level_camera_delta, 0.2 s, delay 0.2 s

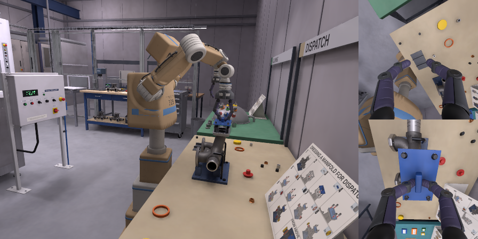R 231 225 1073, 1 100 0, 96 -1 -26, 7, tips 0 -12 145, 0 12 146. L 282 169 1601, 0 100 0, 78 0 -62, 34, tips 0 26 146, 0 -25 147. Base. Camera 523, 1 22 98, 100 -4 0

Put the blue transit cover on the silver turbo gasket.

R500510500500500500493t500524487i500465478 L500500500500500500501t500500500i500500500 B500500500
